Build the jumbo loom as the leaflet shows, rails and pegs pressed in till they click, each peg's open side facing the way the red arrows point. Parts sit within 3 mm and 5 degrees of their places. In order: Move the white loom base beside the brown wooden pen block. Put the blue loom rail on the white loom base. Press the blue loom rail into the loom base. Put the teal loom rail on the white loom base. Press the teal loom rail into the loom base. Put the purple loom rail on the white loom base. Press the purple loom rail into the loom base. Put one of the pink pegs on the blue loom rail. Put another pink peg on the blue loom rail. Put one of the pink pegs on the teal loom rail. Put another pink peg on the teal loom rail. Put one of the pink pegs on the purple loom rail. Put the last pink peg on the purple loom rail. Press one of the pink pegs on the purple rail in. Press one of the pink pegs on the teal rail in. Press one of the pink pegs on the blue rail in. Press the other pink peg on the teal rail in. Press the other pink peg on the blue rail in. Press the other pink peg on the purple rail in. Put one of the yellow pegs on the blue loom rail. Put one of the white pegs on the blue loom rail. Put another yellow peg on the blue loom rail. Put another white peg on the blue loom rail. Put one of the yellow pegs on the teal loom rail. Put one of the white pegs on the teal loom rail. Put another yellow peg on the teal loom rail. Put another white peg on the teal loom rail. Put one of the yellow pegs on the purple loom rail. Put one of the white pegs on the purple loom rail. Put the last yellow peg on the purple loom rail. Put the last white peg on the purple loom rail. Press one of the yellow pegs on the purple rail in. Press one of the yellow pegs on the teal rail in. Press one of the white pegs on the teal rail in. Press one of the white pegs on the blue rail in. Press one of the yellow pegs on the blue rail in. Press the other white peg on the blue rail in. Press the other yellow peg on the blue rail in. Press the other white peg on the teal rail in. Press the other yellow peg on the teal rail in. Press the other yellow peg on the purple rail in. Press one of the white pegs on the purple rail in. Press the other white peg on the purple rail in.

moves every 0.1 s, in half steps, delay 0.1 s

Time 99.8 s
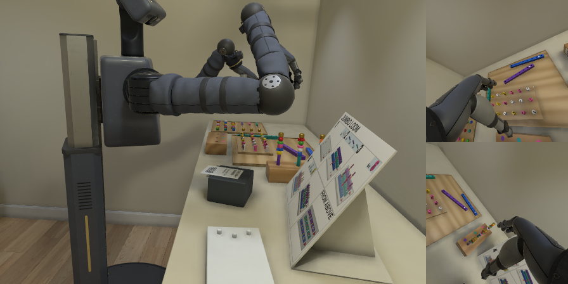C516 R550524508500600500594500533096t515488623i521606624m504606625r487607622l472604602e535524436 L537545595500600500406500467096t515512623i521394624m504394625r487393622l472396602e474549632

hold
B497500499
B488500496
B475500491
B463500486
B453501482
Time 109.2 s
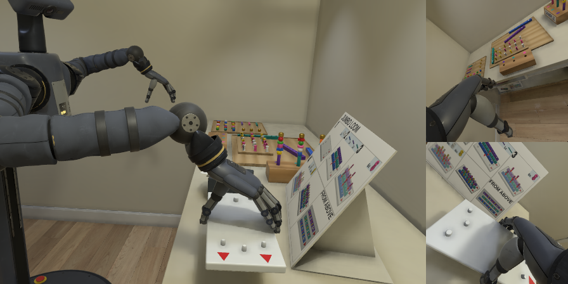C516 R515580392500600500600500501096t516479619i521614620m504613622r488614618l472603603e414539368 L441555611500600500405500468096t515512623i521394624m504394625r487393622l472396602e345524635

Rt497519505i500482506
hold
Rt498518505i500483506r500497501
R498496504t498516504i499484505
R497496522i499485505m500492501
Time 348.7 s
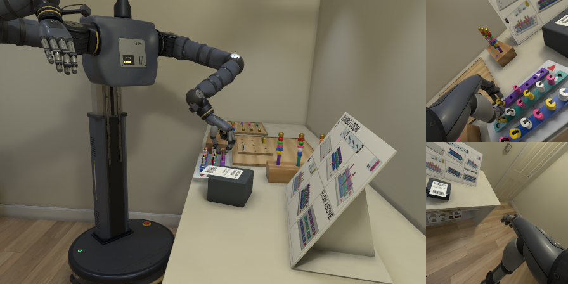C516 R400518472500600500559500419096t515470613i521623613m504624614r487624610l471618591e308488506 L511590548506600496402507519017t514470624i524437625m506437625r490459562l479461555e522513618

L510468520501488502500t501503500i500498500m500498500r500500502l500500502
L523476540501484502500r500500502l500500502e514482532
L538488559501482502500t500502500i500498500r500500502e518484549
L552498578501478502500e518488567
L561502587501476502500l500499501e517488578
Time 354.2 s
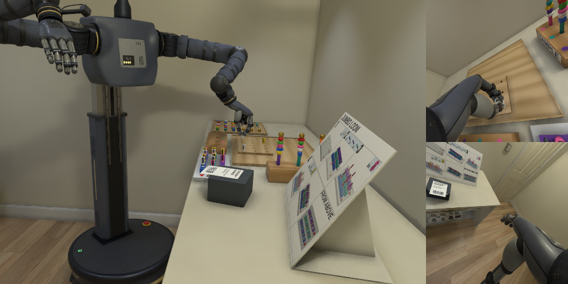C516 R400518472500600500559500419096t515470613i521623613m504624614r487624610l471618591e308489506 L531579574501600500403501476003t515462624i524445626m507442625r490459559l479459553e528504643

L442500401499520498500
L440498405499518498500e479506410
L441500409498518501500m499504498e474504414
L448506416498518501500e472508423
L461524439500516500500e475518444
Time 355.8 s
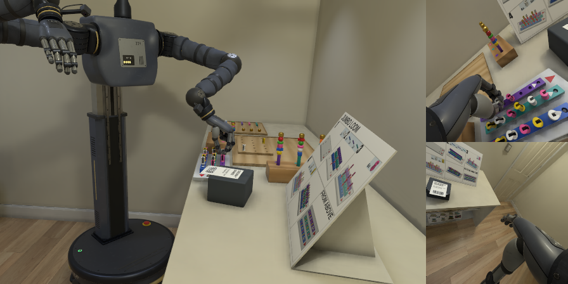C516 R400518472500600500559500419096t515470613i521623613m504624614r487624610l471618591e308488506 L511590541502600499400502503002t515462624i524445626m506443625r490457558l478459552e519513610

L499506498
hold
hold
hold
L500504500
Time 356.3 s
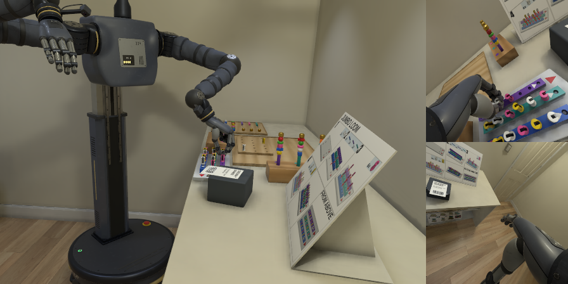C516 R400518472500600500559500419096t515470613i521623613m504624614r487624610l471618591e308488506 L511591541503600498400503502002t515462624i524445626m506443625r490457558l478459552e518514609

L500506500
L500504500
L500500500t501495499i500503499m500503499r500500499
Lt500498500i500501500m500501500
Lt500501500i500499500m500499500r500500501
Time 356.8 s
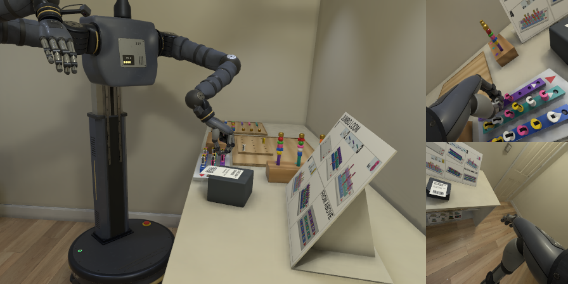C516 R400518472500600500559500419096t515470613i521623613m504624614r487624610l471618591e308488506 L511591540503600498400503502003t515462625i524446626m506443625r490457557l478459552e518514609

Lt500502500i499498500m500498500r500500501
Lt500503500i500496500m500496500
Lt500504500i500496500m500496500
hold
Li500497500m500501500r500500502l500501503
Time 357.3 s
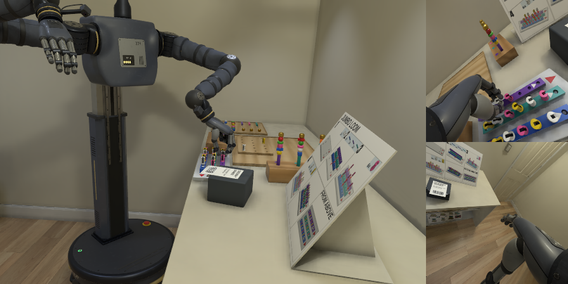C516 R400518472500600500559500419096t515470613i521623613m504624614r487624610l471618591e308488506 L511591540503600498400503502011t514466625i524441626m506438625r490457558l478459552e518514609

Lt500503499i500496499m500499500r500500503
L502496499r500502505
L502492499t501502500m501498500r500501503l500500502
L500486500r500500502
L501482502r500500502l500500502
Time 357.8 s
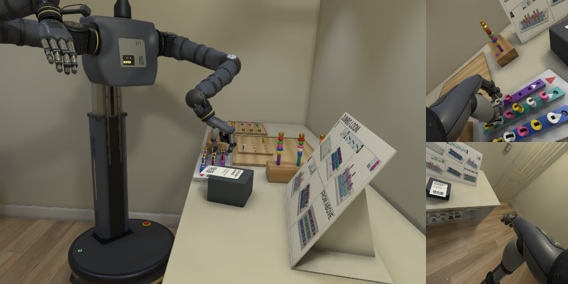C516 R400518472500600500559500419096t515470613i521623613m504624614r487624610l471618591e308488506 L511590540503600498400503502017t515469624i524437625m506437625r490459563l478460556e518514609

L507474510502504499500
L515468519502508499500t500503500i500497500m500497500l500500502e518472524
L525478536501512502500r500501501e526470543
L538492556500514503500t500502500r500501501l501500501e531478570
L551500577501516502500r500501501l501500501e533480593
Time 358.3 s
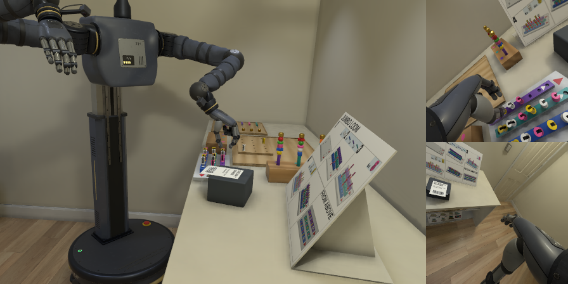C516 R400518471500600500559500419096t515470613i521623613m504624614r487624610l471618591e308489506 L515585546502600499400502508023t515472624i524434625m507434625r490459565l478460558e522509614

L560500588500518500500e530480608
L562500591500518500500l500501501e523478616
L561500587501518502500e514478617
L561500587501518502500e505476615
L561502589500520500500e495478615
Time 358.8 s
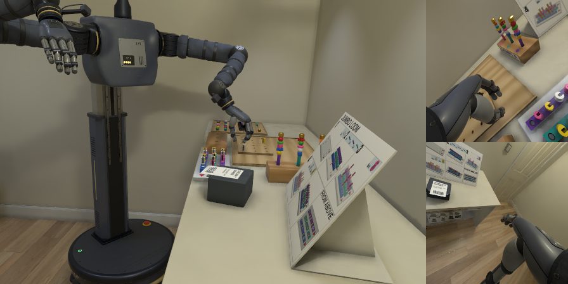C516 R400518472500600500559500419096t515470613i521623613m504624614r487624610l471618591e308488506 L531585569501600499403501525023t515472624i524434625m507434625r490460566l478461560e528503643

L561500589500518500500
L561500589501518502500
L561500589501518502500
L561498589500518500500
L561498589498518501500
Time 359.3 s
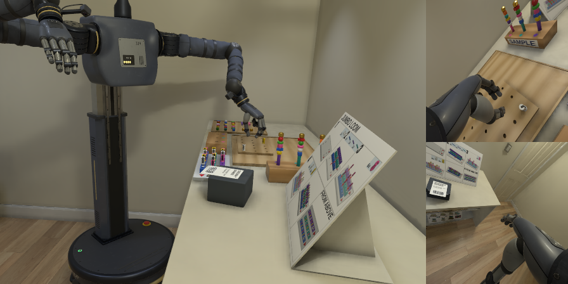C516 R400518472500600500559500419096t515470613i521623613m504624614r487624610l471618591e308488506 L547585593500600500409501541023t515472624i524434625m507434625r490460566l478461560e523498673

L560498588500518500500
L555500581500518500500
L547506572500516500500
L536524553500514500500
L520542533501514502500
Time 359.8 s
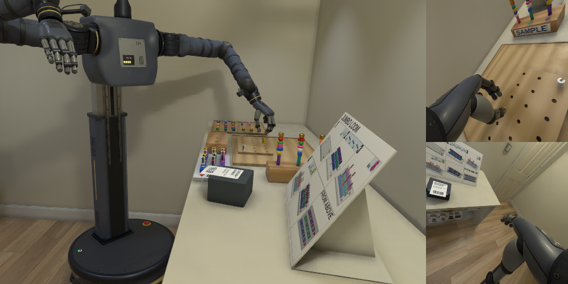C516 R400518472500600500559500419096t515470613i521623613m504624614r487624610l471618591e308488506 L561585615500600499417501555023t515472624i524434625m507434625r490460566l478461560e513497692

L508544514501512502500
L501536504500508500500
L498520501
hold
L500500500
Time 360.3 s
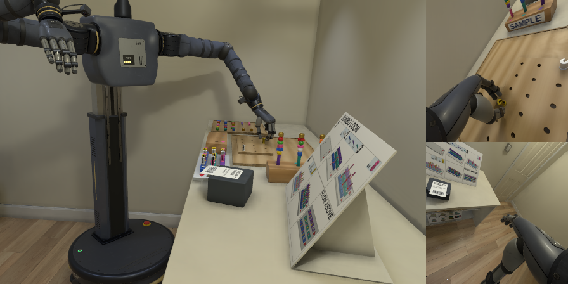C516 R400518472500600500559500419096t515470613i521623613m504624614r487624610l471618591e308488506 L563594618499600500421500562023t515472624i524434625m507434625r490460566l478461560e514498691

hold
L500502500
L499508498
L498514497
hold
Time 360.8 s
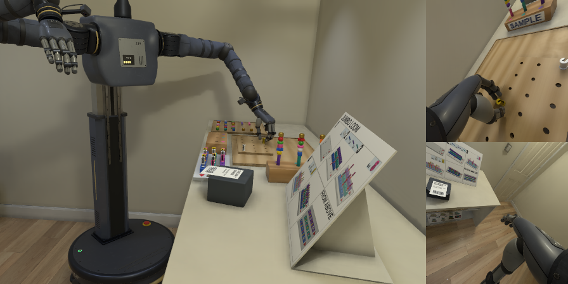C516 R400518472500600500559500419096t515470613i521623613m504624614r487624610l471618591e308488506 L562595618499600500421500561023t515472624i524434625m507434625r490460566l478461560e514498690

hold
hold
L498500501t500495500i500504500m500505500
hold
Lt500495500i500504500m500505500
Lt500495500i500504500m500505500
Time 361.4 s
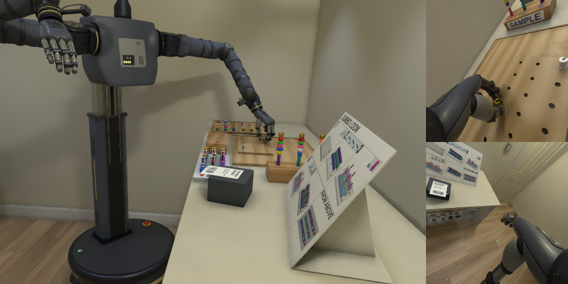C516 R400518472500600500559500419096t515470613i521623613m504624614r487624610l471618591e308488506 L562596618499600500421500561015t515468624i524437625m507438625r490460566l478461560e514499690

Lt500496500i500504500m500505500
L500500500t500495500i500504500m500505500
Lt500495500i500504500m500505500
Lt499500500i500504501m499500500
L499496498t500501499i500504500
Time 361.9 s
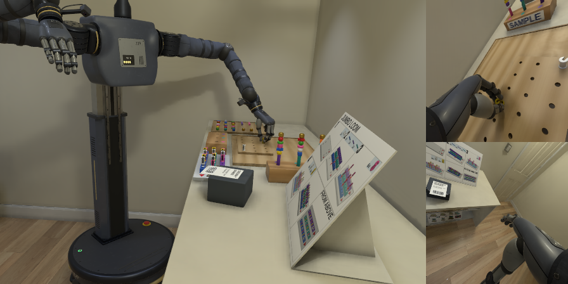C516 R400518472500600500559500419096t515470613i521623613m504624614r487624610l471618591e308488506 L562596618500600500421500561005t515464625i524443625m507444626r490460566l478461560e514499690

L499490498i500506500m500500499
L499474498500498500500t500493499i499502499m500503499
L498456501500494500500t501488497i499502498m500505498r500499498l501499498
L494442495500490500500t501490498i499500499m500504499r500500497
L486432485500488500500t501493498i499502499m500505498r500500497l501500497
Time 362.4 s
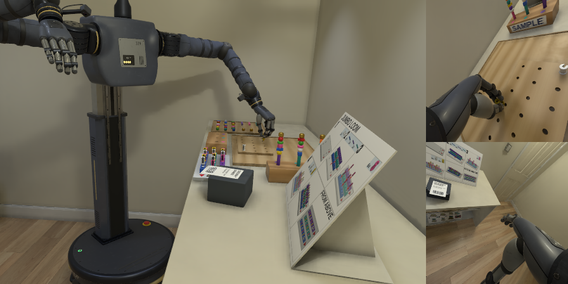C516 R400518472500600500559500419096t515470613i521623613m504624614r487624610l471618591e308488506 L562589618500600500419500559002t515462624i524445625m506443626r490460565l479460558e513498692

L475444464500486500500i499504499r500500497l500500498
L464470437500484500500t500494498r500500497l500500498
L455492411500484500500t500493498r500500497l500500498e543500437
L449504403500484500500t500492497m499506497r500500497l500499498e548504418
L446504400502482499500t500491497l500499498e548506405
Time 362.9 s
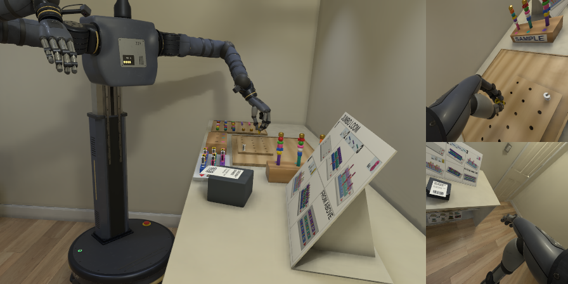C516 R400518472500600500559500419096t515470613i521623613m504624614r487624610l471618591e308488506 L553580602500600499412500547002t516462625i524445626m506443626r490460560l479460555e516497688

L443506403502482499500i499504498r500499498l500499498e544510393
L442502401499482498500l500499498
L439502403500482500500r500499498l500499498
L439500403500482500500
L442494401500484500500e510512374
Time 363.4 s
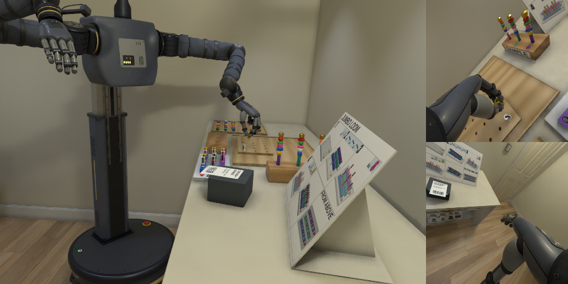C516 R400518472500600500559500419096t515470613i521623613m504624614r487624610l471618591e308489506 L538581576501600499405501532002t515462624i524446625m506444625r490459557l478458552e527500660

L445494399500484500500r499499499e500510372
L444498397500482500500e488518369
L441500397500482500500t500493498i499503499r499498500e476522370
L439498398499484498500t500492498r500499500e468518379
L442496404499484498500e459520388
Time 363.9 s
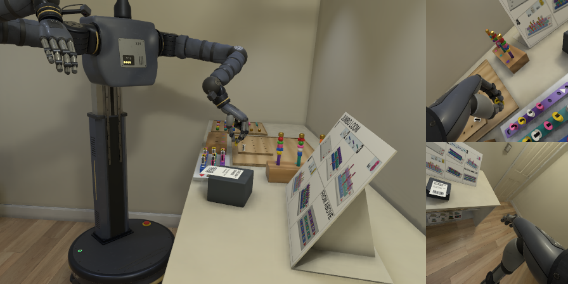C516 R400518472500600500559500419096t515470613i521623613m504624614r487624610l471618591e308488506 L523580548501600500401501516002t515462624i524446625m506444625r490457556l478458551e526504626

L445498409499484498500e453518395
L454508424500484500500e451520409
L467526444500484500500e455524431
L483540468499488498500
L496542488499492498500t499493498
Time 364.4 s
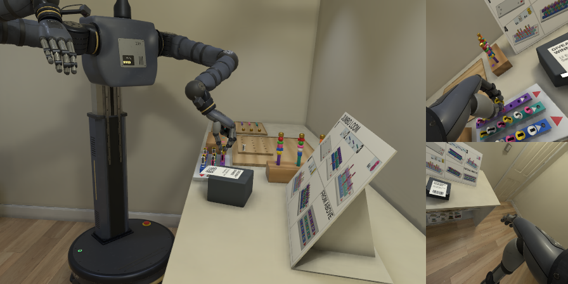C516 R400518471500600500559500419096t515470613i521623613m504624614r487624610l471618591e308488506 L511583527502600500400502501002t515462625i523445625m506444625r490457556l478458551e514510601

L502532499t499494498i500503499
L502516503500498500500i500502499r500500501l501500501
Ll501501501
Lt499494498r500501502
L499498498
L499502498500502500500
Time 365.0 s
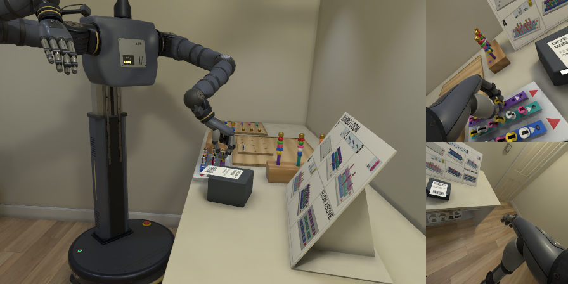C516 R400518472500600500559500419096t515470613i521623613m504624614r487624610l471618591e308488506 L511589527502600500400502498002t515462625i524445625m506444625r490458558l479459552e511514598

L500508500503506500500
L500510500504508502500
L499510498
hold
L500504500
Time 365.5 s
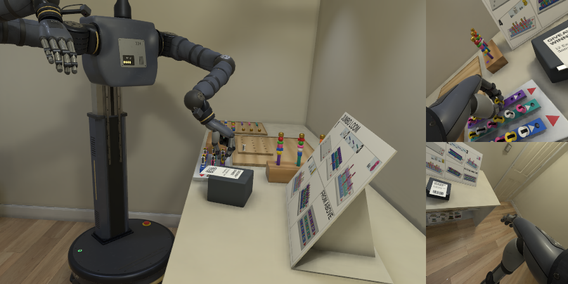C516 R400518472500600500559500419096t515470613i521623613m504624614r487624610l471618591e308488506 L511591527501600501400501502002t515462625i524445625m506444625r490458558l479459552e511515598

L500502500
hold
hold
L500504500
hold
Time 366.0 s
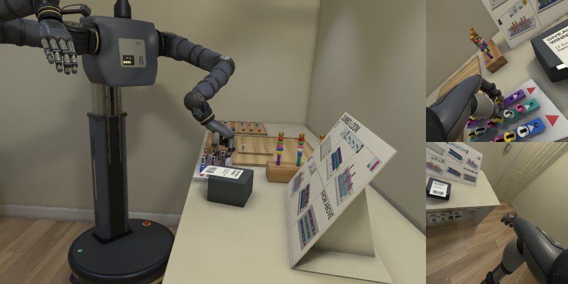C516 R400518472500600500559500419096t515470613i521623613m504624614r487624610l471618591e308488506 L511591526501600501400501502002t515462624i524446625m506444625r490458558l479459552e511515597

hold
L498502501t499495499m500504499
Lt500498500i500501500m500501500
Lt500501500i500499500m500499500
Lt500502500i500498500m500498500
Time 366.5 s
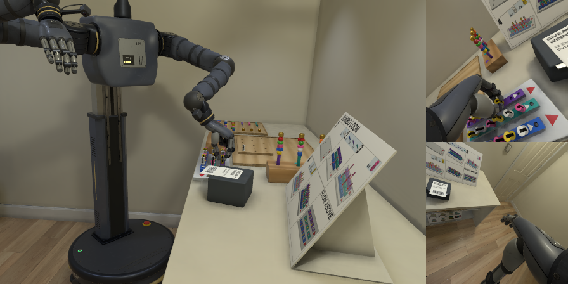C516 R400518472500600500559500419096t515470613i521623613m504624614r487624610l471618591e308488506 L511591527502600501400501502003t515463625i524445625m506444625r490458558l479459552e511515597

Lt500503500i500496500m500497500
Lt500503500i500496500m500496500
hold
Lt500502499m500499500r500500502l500501502
L500498500t500503499i500497500m500498500r500501505l500501503
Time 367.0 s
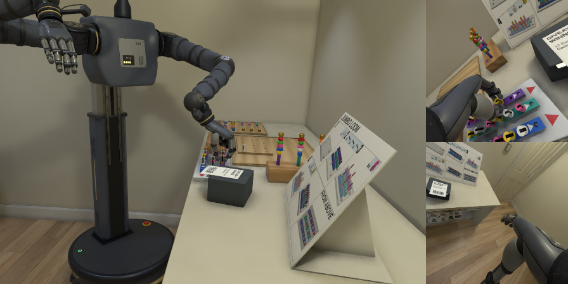C516 R400518472500600500559500419096t515470613i521623613m504624614r487624610l471618591e308488506 L511592527501600501400501502011t515466625i524441625m506439625r490458558l479459552e511515598

L499496498t500503500m501498500
L499492498t500503500i500497500m501498500r500501505l500500502
L500486500r500500502l500500502
L501482502m500499500r500500502
L504474509500504500500l500500502
